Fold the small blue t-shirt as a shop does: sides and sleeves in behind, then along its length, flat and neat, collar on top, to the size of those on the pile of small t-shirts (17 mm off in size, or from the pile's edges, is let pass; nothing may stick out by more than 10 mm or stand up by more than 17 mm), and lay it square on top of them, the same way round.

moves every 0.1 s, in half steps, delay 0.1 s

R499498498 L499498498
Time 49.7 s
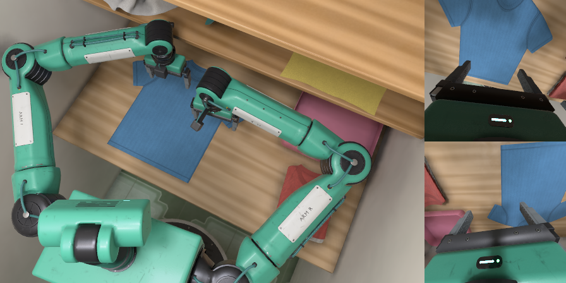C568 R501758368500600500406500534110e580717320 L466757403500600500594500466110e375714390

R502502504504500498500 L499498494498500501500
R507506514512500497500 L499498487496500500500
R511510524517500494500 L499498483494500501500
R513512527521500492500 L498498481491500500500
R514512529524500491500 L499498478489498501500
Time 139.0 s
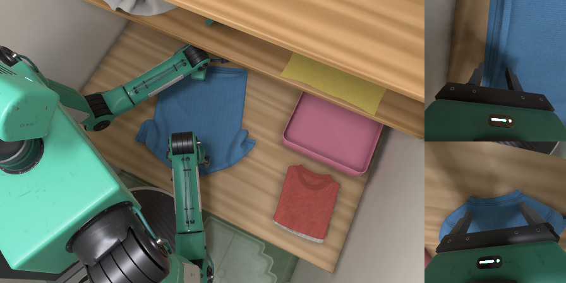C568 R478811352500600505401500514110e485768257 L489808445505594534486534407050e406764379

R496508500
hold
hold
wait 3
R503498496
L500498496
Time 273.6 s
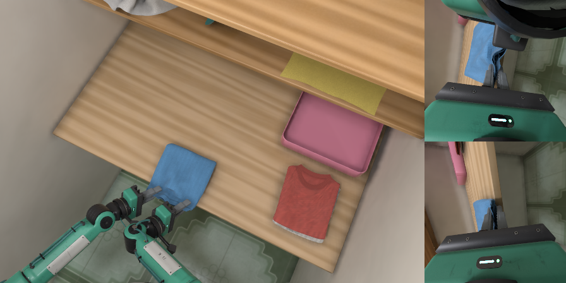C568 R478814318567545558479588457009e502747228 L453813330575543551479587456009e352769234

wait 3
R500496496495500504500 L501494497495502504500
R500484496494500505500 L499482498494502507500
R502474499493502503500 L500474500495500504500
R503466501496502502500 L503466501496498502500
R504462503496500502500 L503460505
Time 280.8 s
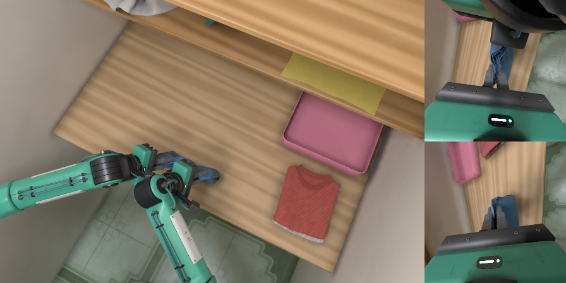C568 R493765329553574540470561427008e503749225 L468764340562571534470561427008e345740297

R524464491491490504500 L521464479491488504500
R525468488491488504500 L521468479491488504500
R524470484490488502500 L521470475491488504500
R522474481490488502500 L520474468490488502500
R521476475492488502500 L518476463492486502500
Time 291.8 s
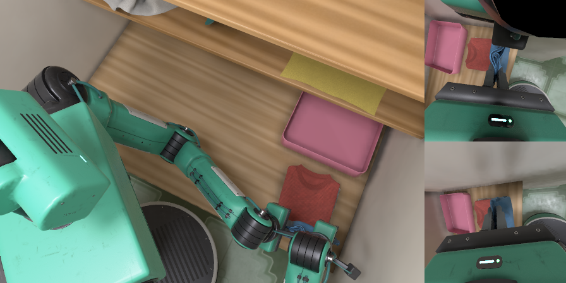C568 R578759282544588520466536413008e528741187 L552758292553584515467536413008e472753349

R507504528495500503500 L508506527496500502500
R507504528494500501500 L509504529495500503500
R510504531492500502500 L507504530492500502500
R511504532491500504500 L509504533490500502500
R512502534491500504500 L510504535491500504500
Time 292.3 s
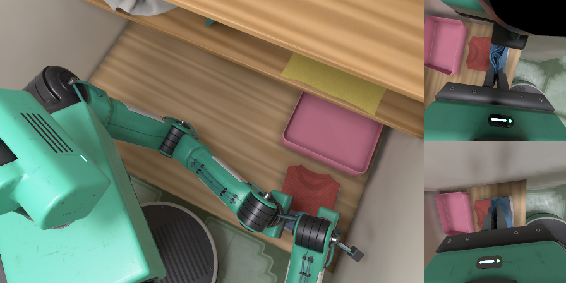C568 R581761290542590514466530411008e533742198 L555760300551586510467530411008e470754354

R509504533490500502500 L512506534491500504500
R509508533490500502500 L511508532490500502500
R511510532490500502500 L508510532488500503500
R511510532489500505500 L509510533486500504500
R510512531487500506500 L509512533486500504500
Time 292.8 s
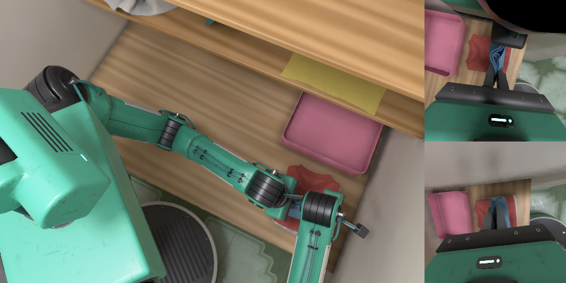C568 R584764299538592505465520409008e538742211 L559762309548588501466519408008e467755360

R508512532486500504500 L508514532488500503500
R508512532488500503500 L507516530489500505500
R509514529488500503500 L507516530487500506500
R508516527488500503500 L508516527486500504500
R507518525489500505500 L507518525488500503500
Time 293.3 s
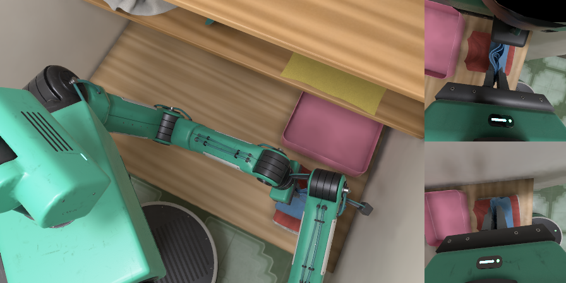C568 R587768306535594495464509407008e541740221 L561766316544589491465508407008e464755363

R507516523489500505500 L507518523488500503500
R506518522488500503500 L506518522488500503500
R506518522490500502500 L506518522491500504500
R506518517491500504500 L505518520491500504500
R503516516491500504500 L506516517490500502500
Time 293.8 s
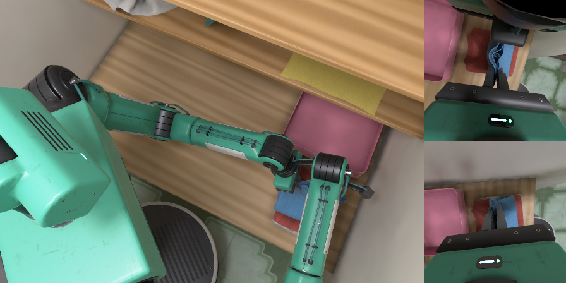C568 R590774313530594485464497407008e543738234 L564772323540590482465497406008e461756367

R505514515492500502500 L503516516490500502500
R502512514492500502500 L501514513493500503500
R499508507 L501508506496500502500
hold
L497498499
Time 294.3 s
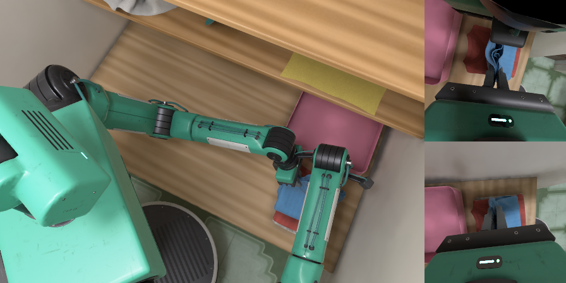C568 R591777316529594480464491407008e544737239 L565776326539589477465491407008e460756368

hold
hold
hold
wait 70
R497492495502500499500 L495492494502500499500
R495484489504500498500 L495486489504502500500
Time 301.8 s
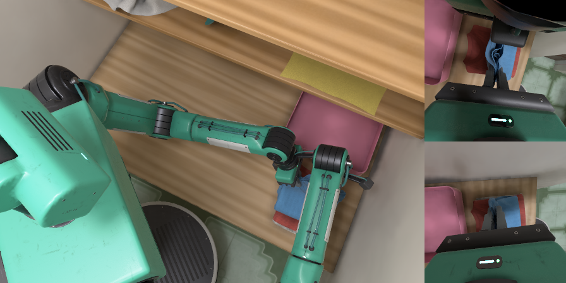C568 R591776315529594481464492407008e544737238 L565775325539589478465492407008e460756368

R493482486506500499500 L493482486506502499500
R493482486506500499500 L492482484505500497500
R492482484505500497500 L492482484507500497500
R492480484505500497500 L492480484507500497500
R491480482507500497500 L492480484507500497500
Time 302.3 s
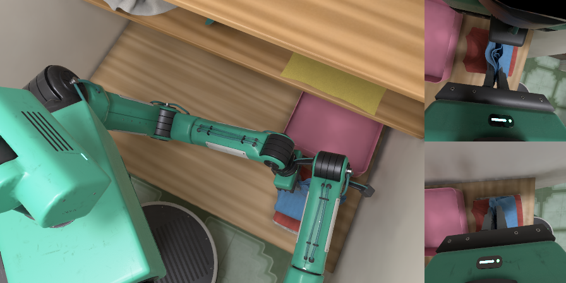C568 R589772311531594487464499407008e543738232 L563771321541590483464499407008e462756366

R491480482507500497500 L491480482508500498500
R491480480507500497500 L491480480510500498500
R490480478509500496500e491510471 L490480478509500496500
R490480478509500496500 L490480478509500496500
R489480476509500496500 L490480478509500496500
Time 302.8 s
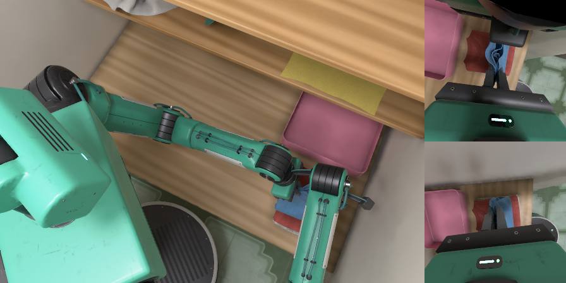C568 R587767306534594495464508407008e542740223 L561766316543590491464508407008e465755364

R489480476510500498500 L488482479509500496500
R489482476512500497500 L487480477511500495500
R487480477511500495500 L488480475514500496500
R486480476511500495500 L488480475514500496500
R488482475513500494500 L488482475511500495500
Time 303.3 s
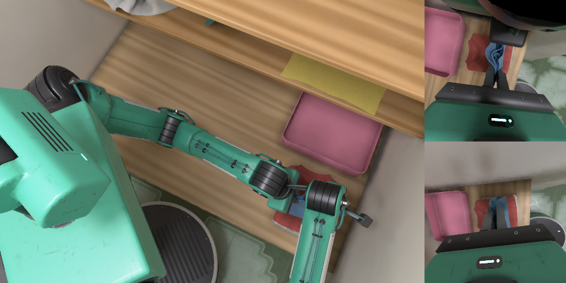C568 R585762300538593503465518408008e540741214 L559762310547589500465518408008e467755361

R488482475513500494500 L487482473511502495500
R485486474509500496500 L485484474511502495500
R485488474508500498500 L485486474509500496500
R485490474506500499500 L485492474506500499500e514494487
R486492471505500497500 L486494471504500498500
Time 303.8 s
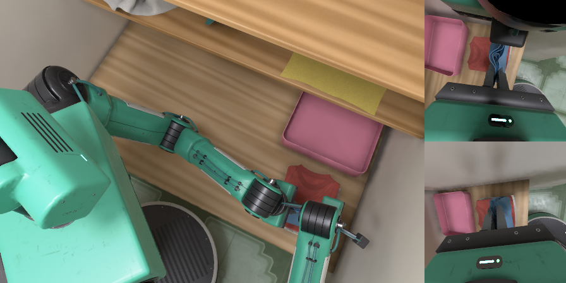C568 R582758292541590513465528410008e535742201 L556758301550586508465528411008e471753356

R485496467 L486494469504500498500
R483496464502500499500 L481496465
R482496466502500499500 L484496466502500499500
R485496472 L484496470
R488498479 L487498477
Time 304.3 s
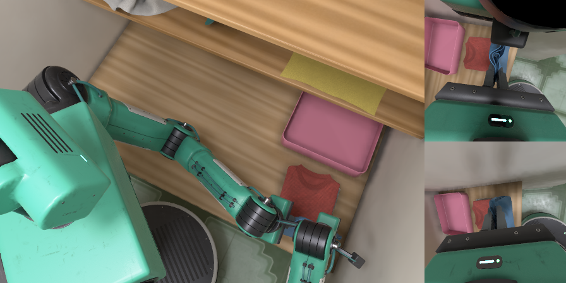C568 R578758282542590515466531411008e531740190 L552757292551586510465531411008e472753350

R491500486 L491500485
R494506492 L494508492
R496514495 L496514495
R496522497 L496522500
R496524500502500499500e483510497 L496524500
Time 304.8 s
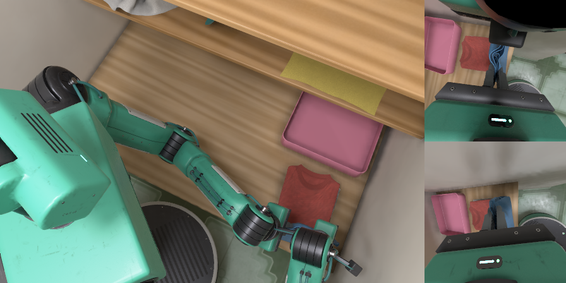C568 R578761280542590514466530411008e529740187 L551761290550586510465530411008e471754349

R496514500 L496514500
hold
L498498501
hold
hold
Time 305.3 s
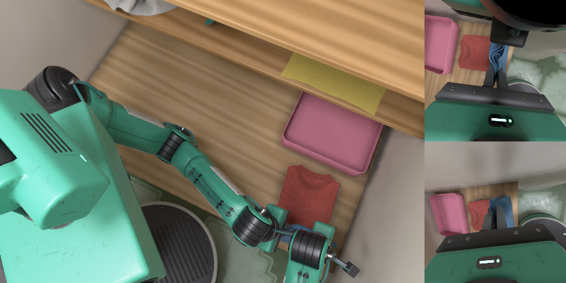C568 R577763280542590515466531411008e527741187 L551763289550586510465530411008e470755349

L496498502
hold
R497498504
L496498502
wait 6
R500498509 L501500511
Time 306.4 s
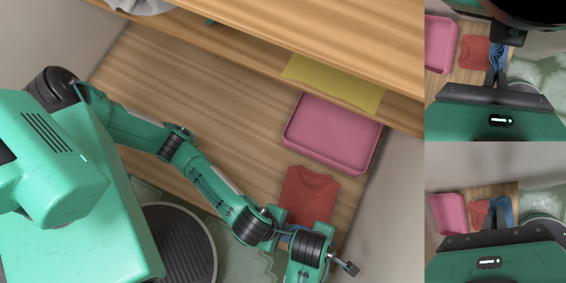C568 R577763280542590515466531411008e527741187 L551763290551586510465530411008e470755349

R501500517499502498500 L506500522
R505502524497502499500 L507502525
R507504525 L507504525497500499500
R507506525496500502500 L508506527
R507504525496500502500 L507504528496500502500
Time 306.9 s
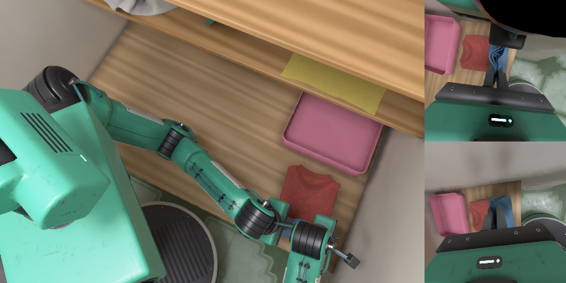C568 R579765285542590513465529411008e530743194 L553764295551586509465529411008e469755353

R508504527496500500500 L508504527495500503500
R507506530496500500500 L508508527495500503500
R508508532495500503500 L507508530494498501500
R509508529493500503500 L507508530494500501500
R509508529492500502500 L507510530493500503500
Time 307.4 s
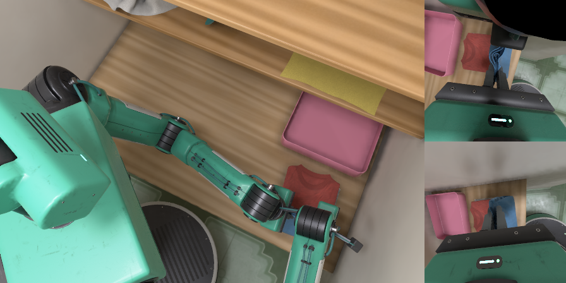C568 R582767292540591509465525410008e533744202 L556766302549587505465525409008e467755357

R509508529492500502500 L509510529491500504500
R509510529489500505500 L509510529490500502500
R507512530489500505500 L508512532488500503500
R509512529488500503500 L508514532486500504500
R509514529486500504500 L509514529486500504500
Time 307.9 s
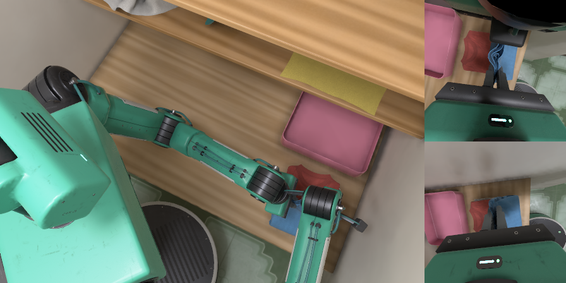C568 R585771300537593500464514408008e538743216 L559770311546589496465514407008e463756363

R509514529487500506500 L508514527489500505500
R508514527488500503500 L508514527489500505500
R507516525488500503500 L507516525486500504500
R507518525486500504500 L507518525485500505500
R507518523487500506500 L506518526486500504500
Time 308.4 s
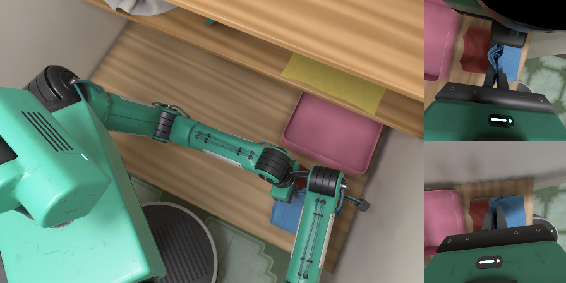C568 R588776308532594488464501407008e541741229 L562774318541590485464501407008e461756367

R507518523487500506500 L505520524486500504500
R506518522486500504500 L506520522486500504500
R508518521488500503500 L508518521489500505500
R507518519491500504500 L505518520491500504500
R506518517491500504500 L504520518490500502500
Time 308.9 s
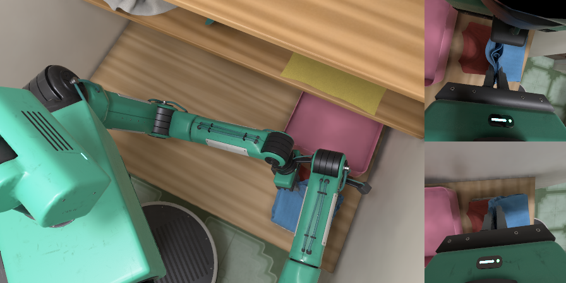C568 R590781314528593477464488408008e542738240 L564780324537589475464489407008e459756369

R503518516492500502500 L503520516490500502500
R503518516492500502500 L505518515493500503500
R504518514495500503500 L504518514493500503500
R504518514495500503500 L503518512495500503500
R502518510494500501500 L502518510495500503500
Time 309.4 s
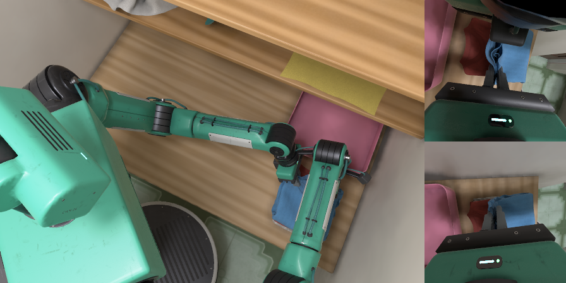C568 R592787318525592471464481409008e542737249 L566786329535588468465481408008e459756370

R501514511496500500500 L502514510
R500506504498500501500 L499508507496500502500
R498500501
hold
hold
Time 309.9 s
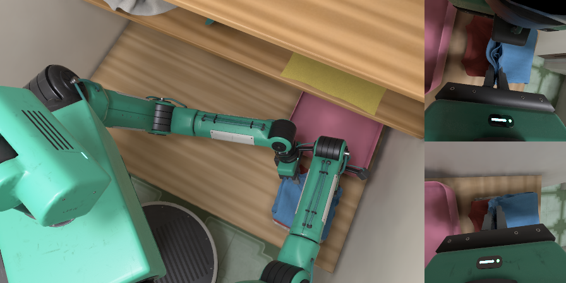C568 R593790320525592468464478409008e542736252 L567789331534588465465478409008e458756371

hold
L499498498
R499498498498500501500 L500498496
hold
R499498498
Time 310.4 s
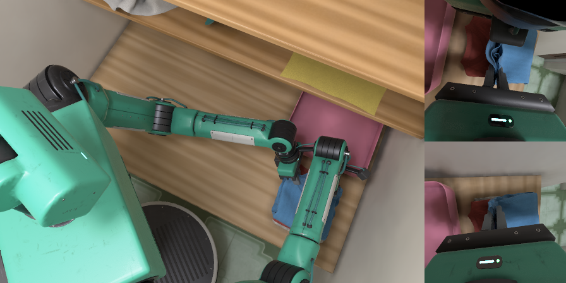C568 R593790320524591468464477409008e542736252 L567789330534588466465478409008e459756370

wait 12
R499502503498498501500 L501502502497500499500
R499508507496498502500 L503508505496500500500
R500510509495500503500 L502512508495500503500
R502512508495500503500 L502512508495500503500
R502514510495500503500 L502514510494500501500
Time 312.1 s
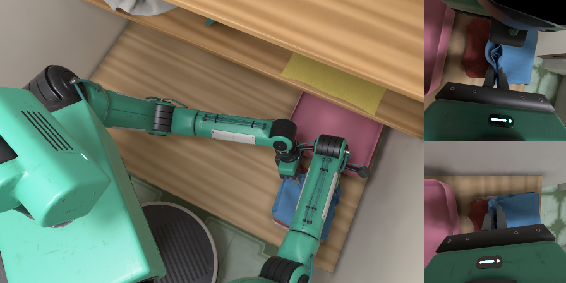C568 R593792322523591465465474410008e541734256 L568791332533587463465475410008e459756370

R503514512494500501500 L501516511492500502500
R503514512494500501500 L501516513
R502516510 L502516510495500503500
R502516510496500502500 L502516510
R502516510496500502500 L502516510496500502500
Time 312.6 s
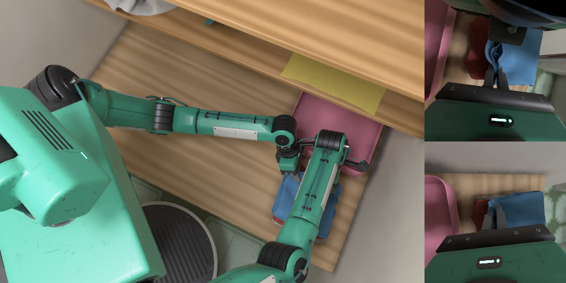C568 R594797325522589461466469411008e540732265 L569796335531585458466469411008e459756371

R502514510496500502500 L502516510496500502500
R502514510 L502514510
R502514508 L502514508498500501500
R500512504499498498500 L501512506
R499506503 L500508504
